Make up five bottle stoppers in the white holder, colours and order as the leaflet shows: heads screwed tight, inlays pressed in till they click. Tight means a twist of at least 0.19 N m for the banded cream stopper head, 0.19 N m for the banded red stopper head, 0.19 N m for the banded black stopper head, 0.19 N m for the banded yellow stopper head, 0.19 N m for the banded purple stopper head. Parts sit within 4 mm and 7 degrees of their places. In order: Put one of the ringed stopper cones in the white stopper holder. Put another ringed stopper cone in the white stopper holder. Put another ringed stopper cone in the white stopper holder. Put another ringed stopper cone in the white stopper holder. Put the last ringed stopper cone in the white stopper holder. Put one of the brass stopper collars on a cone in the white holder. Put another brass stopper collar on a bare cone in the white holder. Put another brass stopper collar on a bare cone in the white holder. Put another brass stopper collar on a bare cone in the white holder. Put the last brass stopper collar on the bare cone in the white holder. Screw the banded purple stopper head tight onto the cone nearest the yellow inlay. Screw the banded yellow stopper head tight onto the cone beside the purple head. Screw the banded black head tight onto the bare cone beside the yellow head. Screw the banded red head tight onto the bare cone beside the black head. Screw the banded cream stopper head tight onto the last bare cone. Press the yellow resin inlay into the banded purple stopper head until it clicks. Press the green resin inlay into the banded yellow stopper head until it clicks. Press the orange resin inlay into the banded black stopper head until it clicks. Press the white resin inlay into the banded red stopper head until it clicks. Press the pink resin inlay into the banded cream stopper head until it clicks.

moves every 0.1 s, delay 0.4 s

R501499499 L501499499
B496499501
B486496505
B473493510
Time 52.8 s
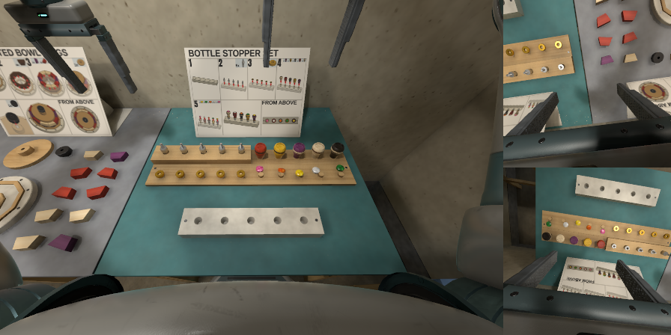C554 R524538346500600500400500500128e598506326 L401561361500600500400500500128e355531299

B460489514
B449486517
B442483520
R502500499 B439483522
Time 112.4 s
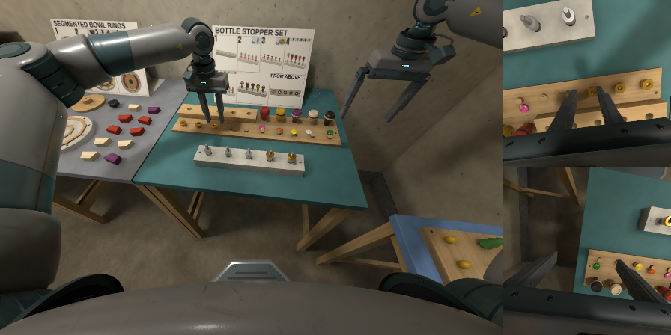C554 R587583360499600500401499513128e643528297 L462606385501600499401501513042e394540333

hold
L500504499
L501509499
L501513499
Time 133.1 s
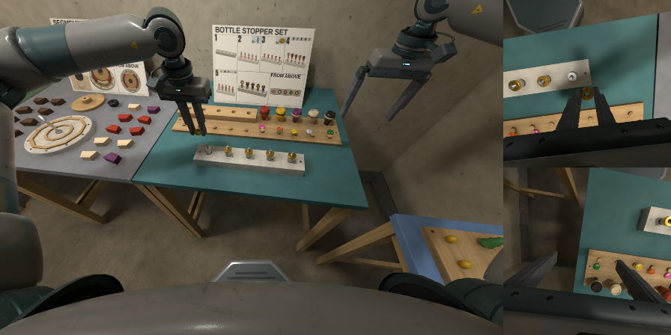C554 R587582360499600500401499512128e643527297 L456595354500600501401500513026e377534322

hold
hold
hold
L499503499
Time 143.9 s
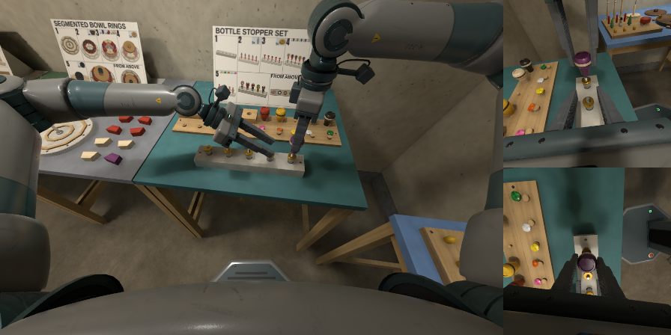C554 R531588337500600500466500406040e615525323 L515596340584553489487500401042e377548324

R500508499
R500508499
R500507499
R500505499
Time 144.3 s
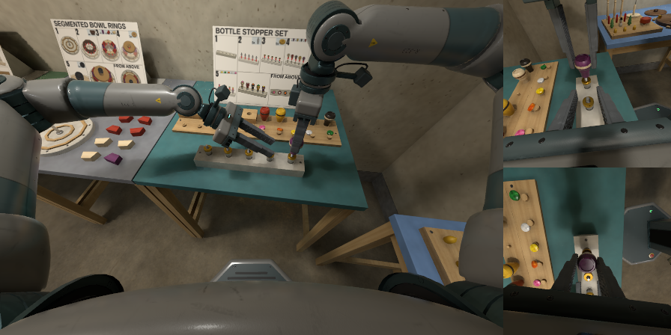C554 R531590338500600500466500406040e615526324 L515596340584553489487500401042e377548324

R500503499
hold
hold
R500503499499523500500
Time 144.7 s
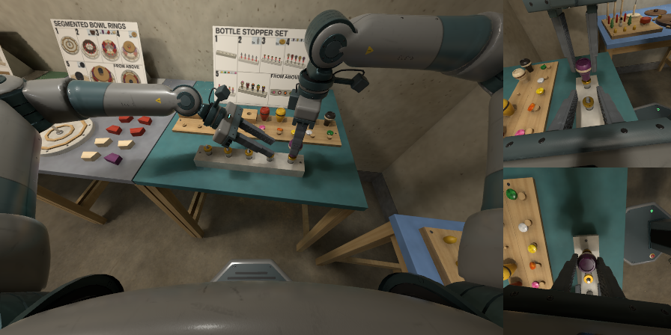C554 R531593338500600500466500406040e615528324 L515596340584553489487500401042e377548324

R500504499499546500500e499494499
R500505499500566500500e497491499
R500505498500575500500e498489498
R500505498500578500500e498490498
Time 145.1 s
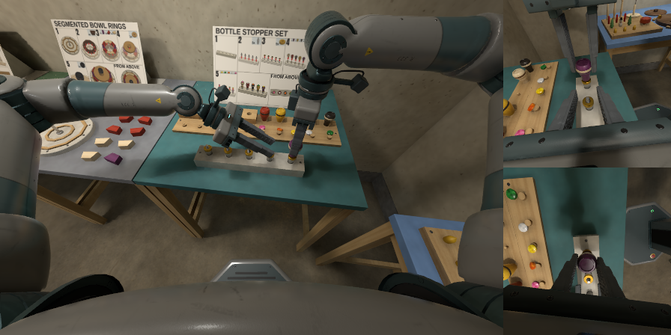C554 R531593338500600500466500406040e615528324 L515596340584553489487500401042e377548324

R500505498500579500500e498490498
R500505499499580500500e498489498
R500505499499582500500e498489498
R500505499499583500500e497488498
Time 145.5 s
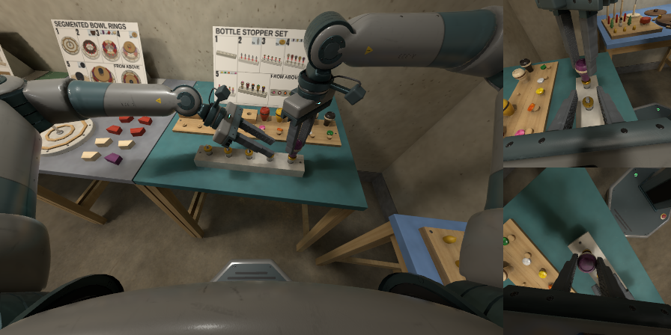C554 R531593338500600500416500445040e615525324 L515596340584553489487500401042e377549324

R500505499500583500500e497489498
R500505499500584500500e497487497
R500505499500584500500e497487497
R500505499500584500500e496486497
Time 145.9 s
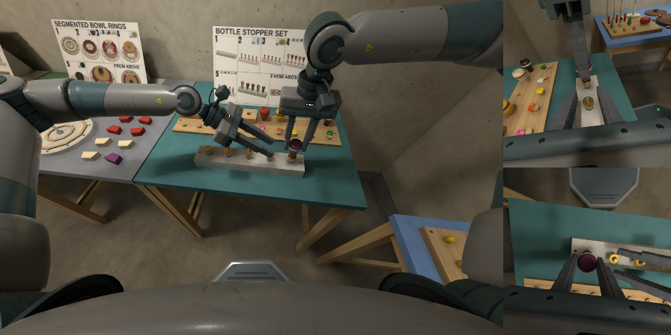C554 R531593338500600500403500526040e614521323 L515596340584553489487500401042e377549324

R500505499500584500500e496486497
R500505499500584500500e496486497
R501504500500584500500e496486496
R501504499500584500500e495485496
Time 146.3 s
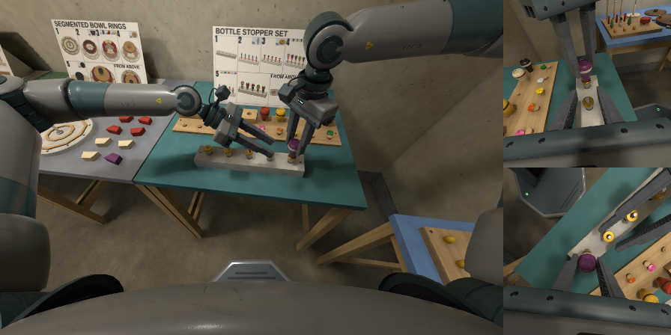C554 R531593338500600500458500591040e613516322 L515596340584553489487500401042e377549324

R501504499500584500500e494483495
R501504499500584500500e493483495
R501504499500583500500e492482495
R501504499500583500500e492482495
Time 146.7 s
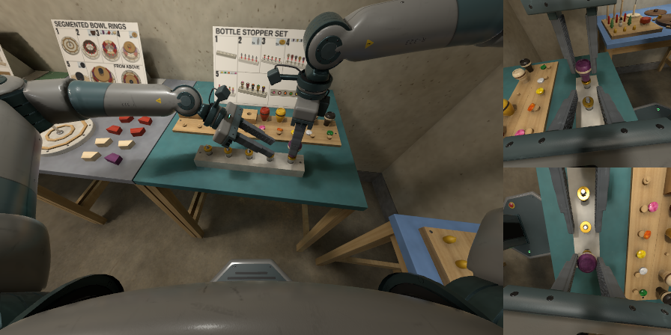C554 R531593338500600500543500590040e612511320 L515596340584553489487500401042e377549324

R501504499500584500500e491481495
R501504498500584500500e490480494
R501504498500584500500e489479494
R501504498500584500500e487478494
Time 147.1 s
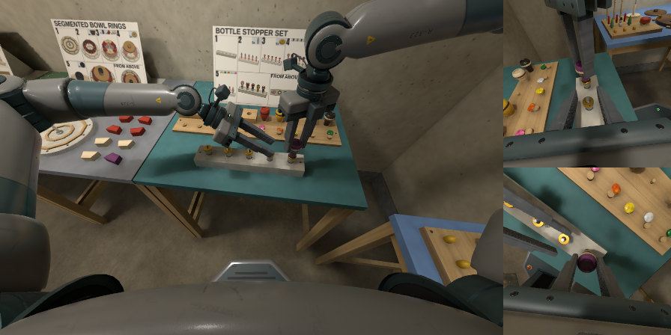C554 R531593338500600500597500525040e611505318 L515595340584553489487500401042e377548324

R501504498499583500500e486478493
R501503498499569500500
R500501498499548500514
R500500498500528500510
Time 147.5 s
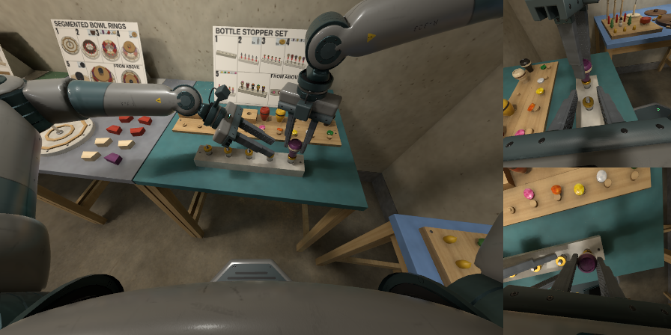C554 R531593338500600501574500433040e607496315 L515596340584553489487500401042e377549324

hold
hold
hold
R500498499
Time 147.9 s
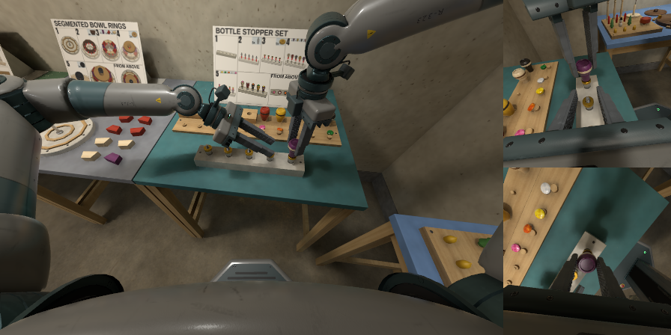C554 R531594338500600500523500403050e604491313 L515595340584553489487500401042e377548324

hold
hold
hold
R500499499500475500500
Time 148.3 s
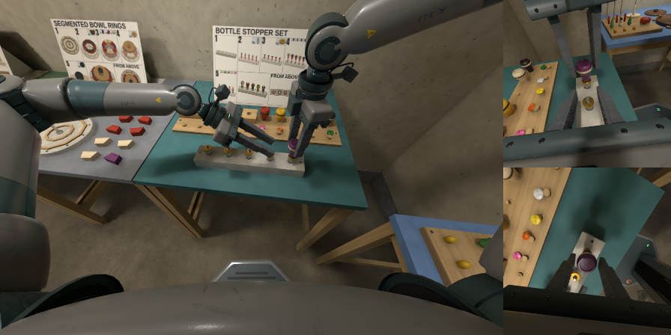C554 R531593338500600500518500402050e604490312 L515595340584553489487500401042e377548324

R500499499500451500500
R501499499500431500500
R501499500500422500500e511525511
R501499500500419500500
R500499499500417500500
R500500499500417500500e509525510
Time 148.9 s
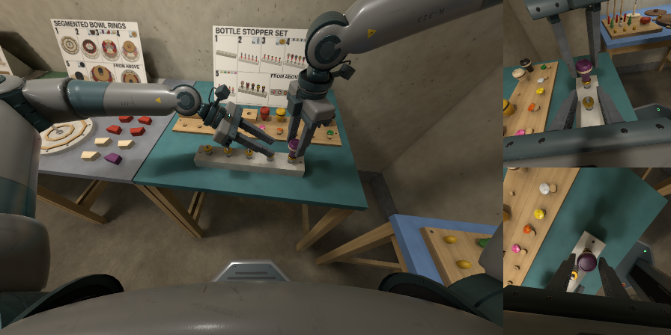C554 R531593338500600500544500410050e606494314 L515595340584553489487500401042e377548324

R500500499500417500500
R500500499500417500500
R500499499500417500500e507521507
R500499499500417500500
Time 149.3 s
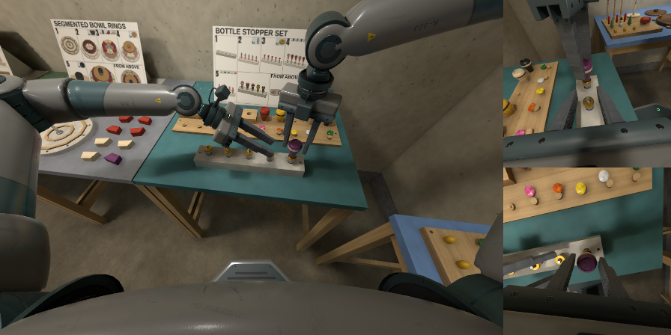C554 R531593338500600500597500474050e610501317 L515596340584553489487500401042e377548324

R500499499500417500500
R500500499500417501500e506521506
R500500499500417500500
R500500499500417500500
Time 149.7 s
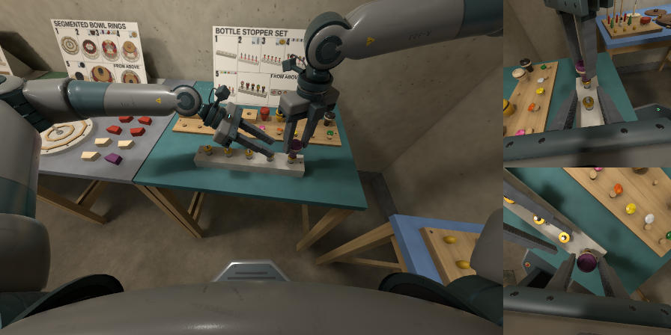C554 R531593338500600500588500548050e611507318 L515596340584553489487500401042e377548324

R500499499500417500500e503519506
R500499499500417500500
R500499499500417500500e502517505
R500499499500417500500
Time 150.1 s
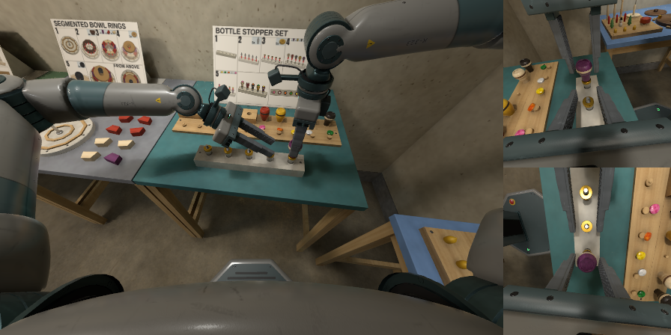C554 R531593338500600500508500600050e613514320 L515595340584553489487500401042e377548324

R500500499500417500500
R500499499500417500500e500517505
R500500499500417500500
R500499499500417500500e498515505
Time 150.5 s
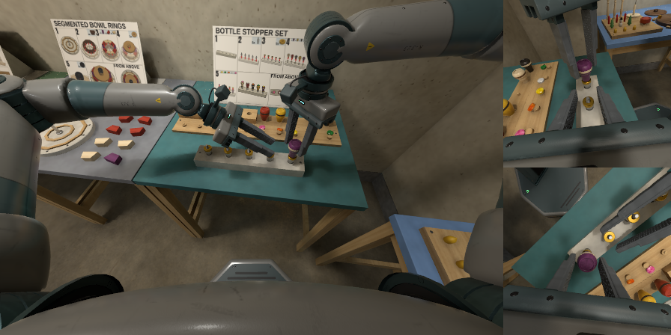C554 R531593338500600500436500577050e614518322 L515596340584553489487500401042e377548324

R500499499500418500500
R500499499500419500500e498515505
R500500499500422500500
R500500499500438500500
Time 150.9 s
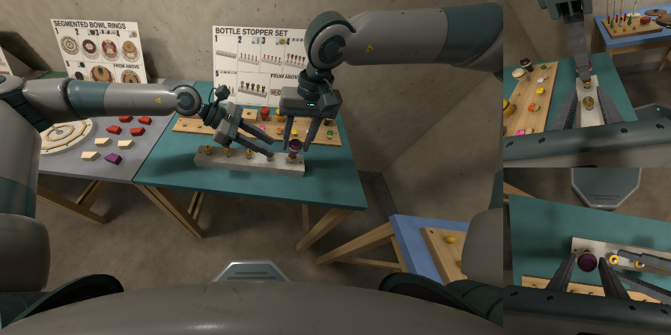C554 R531593338500600500401500490050e615524323 L515595340584553489487500401042e377548324

R500500499501458500460e499506502
R500499499501477500460
R500499499501490500460
R500499499500496500490
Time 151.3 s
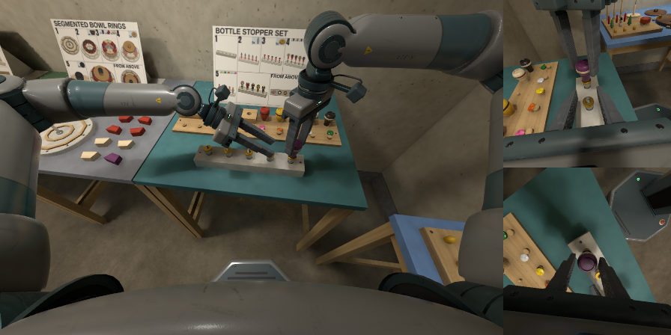C554 R531593338500600499442499419050e615529324 L515596340584553489487500401042e377548324

R500499499500499500490
R500499499500500500490
hold
hold
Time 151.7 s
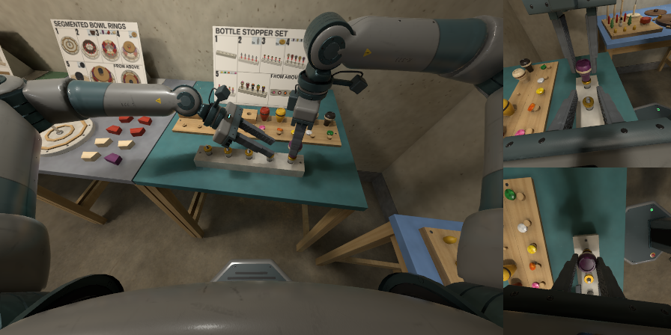C554 R531593338500600500466500406039e615529324 L515596340584553489487500401042e377548324

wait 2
R500502499500523500500
R500504499500546500500
R500504499500566500500e498493499
R500505499500575500500e499490498
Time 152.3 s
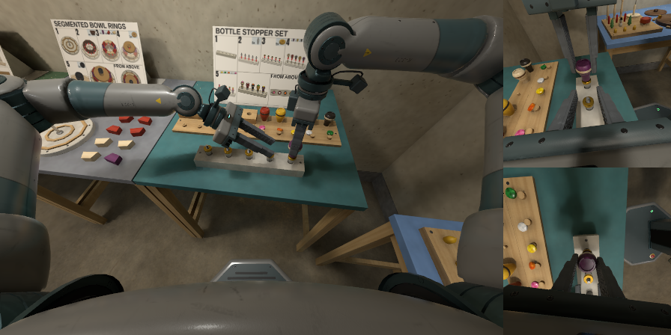C554 R531594338500600500466500406039e615529324 L515596340584553489487500401042e377548324

R500505499499579500500e500488497
R501504499499581500500
R501504499499583500500
R501504498500583500500e497490498
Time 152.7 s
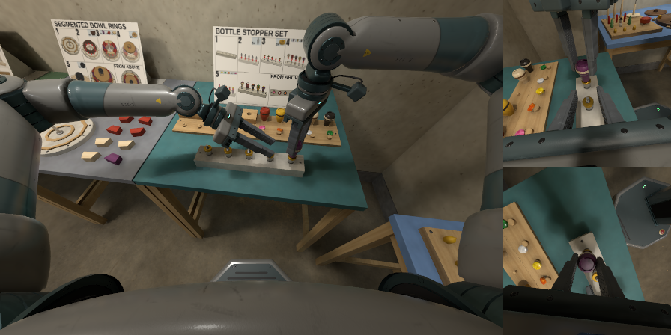C554 R531594338500600500429500429039e615528324 L515596340584553489487500401042e377549324

R501504498500584500500e498487497
R500504498500584500500e497486497
R500504498500584500500e497486497
R500504499499584500500e497487497
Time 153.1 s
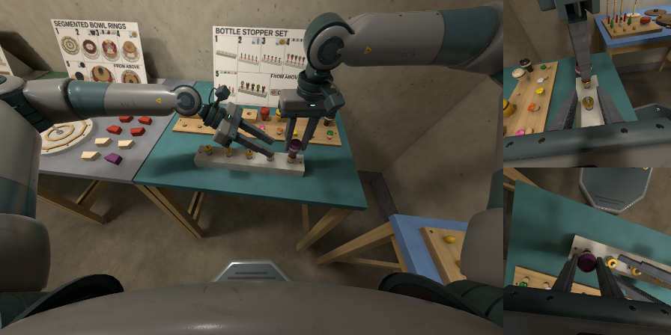C554 R531594338500600500402500517039e615523323 L515596340584553489487500401042e377548324

R501504499500583500500e497487497
R501504499500583500500e497487497
R501504499500584500500e497487497
R501504498500584500500e496485496
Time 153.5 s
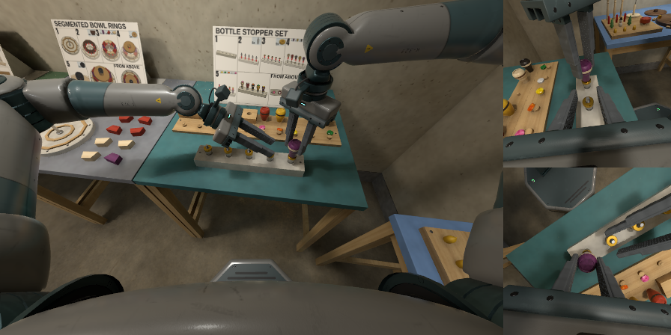C554 R531594338500600500451500587039e614517322 L515595340584553489487500401042e377548324

R501504499500584500500e495484496
R501504498500584500500e494484496
R500504498500584500500e494483496
R500504498500584500500e493483496
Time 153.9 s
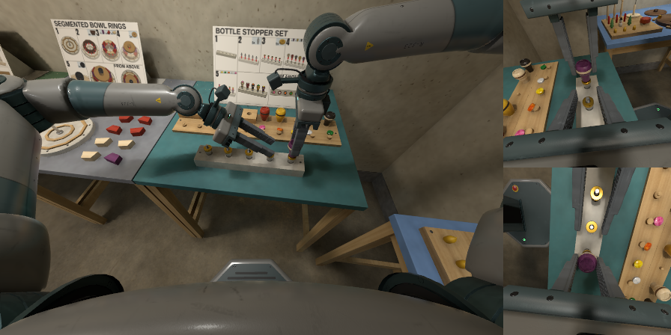C554 R531594338500600500524500597039e613514321 L515595340584553489487500401042e377548324

R500504499500583500500e492482496
R501504499499583500500e491481495
R501504499499584500500e491481495
R501504499500584500500
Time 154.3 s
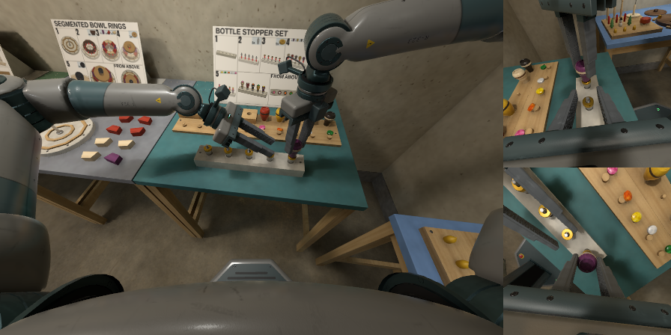C554 R531594338500600500590500543039e612508319 L515596340584553489487500401042e377549324

R501503498500584500500
R501503498500582499500
R501502498500567500500e488482495
R501500498499546500514
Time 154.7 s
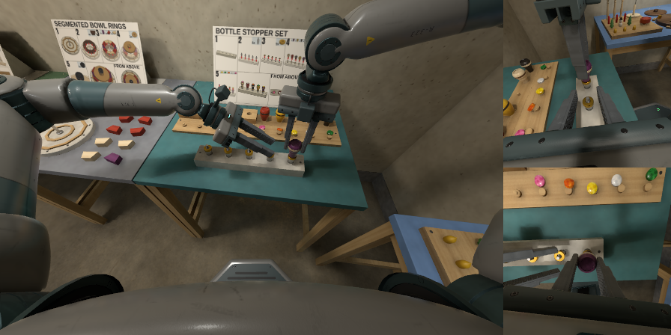C554 R531594338500600500586500449039e609500316 L515596340584553489487500401042e377549324

R501499498499526500511
hold
R500498499
L500499499
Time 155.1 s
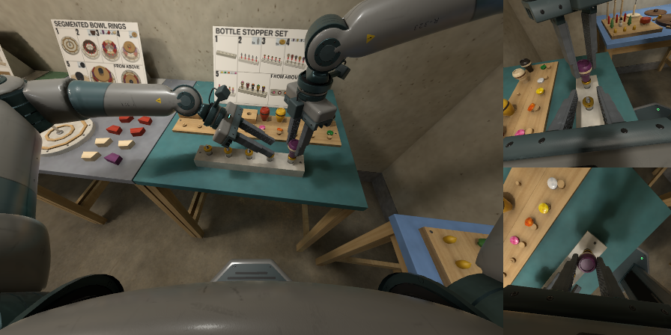C554 R531594338500600501528501404040e606494314 L515596340584553489487500401042e377549324

hold
hold
R500499499500476500500
R500498499500451500500
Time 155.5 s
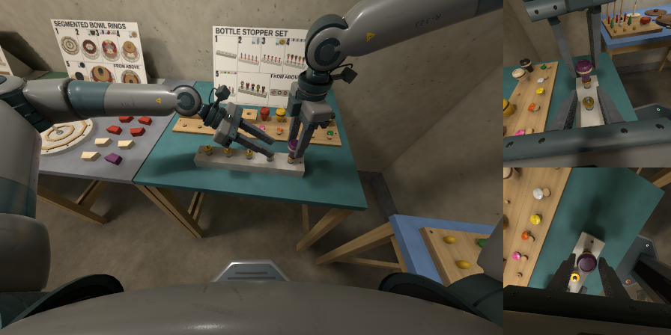C554 R531594338500600500518500402050e606493314 L515596340584553489487500401042e377548324

R500498499500430500500e510522508
R501499499500422500500
R500499499501419500500
R500499499501418501500e508525509
R500499499500417500500
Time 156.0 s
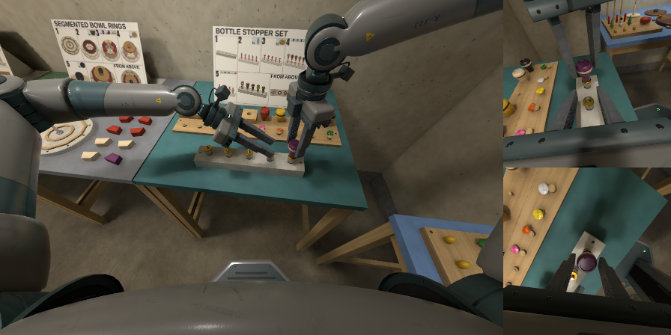C554 R531594338500600500535500406050e607495314 L515596340584553489487500401042e377549324

R500500500500417500500e507522508
R500500500500417500500
R500500499500417500500
R500499499500417500500e506521507
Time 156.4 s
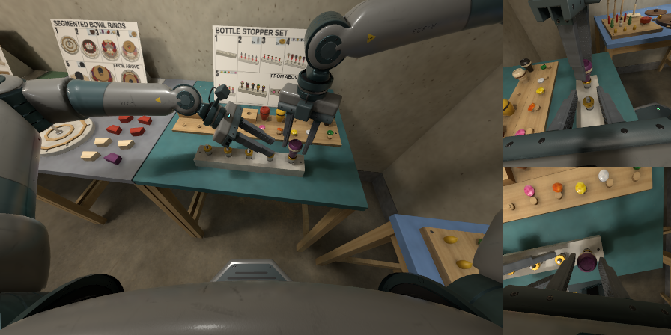C554 R531593338500600500596500474050e610503317 L515595340584553489487500401042e377548324

R500499499500417500500
R500499499500417500500e504519506
R500499499500417500500
R500500499500417500500e504517505
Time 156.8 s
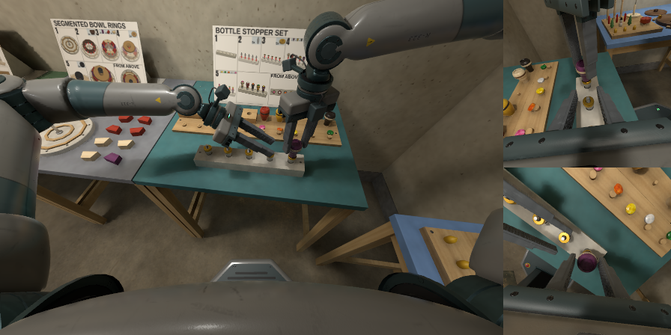C554 R531593338500600500588500548050e612508319 L515595340584553489487500401042e377548324

R500500499500417500500
R500500499499417500500
R500500499500417500500e500519506
R500499499500417500500
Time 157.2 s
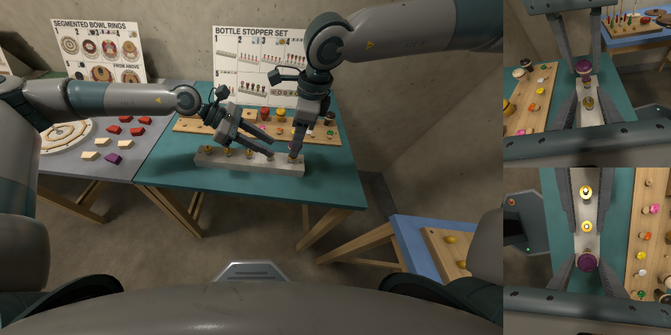C554 R531593338500600500508500600050e614515321 L515595340584553489487500401042e377548324

R500499499500417500500e500516505
R500499499500417500500
R500499499500417500500e499516505
R500499499500417500500
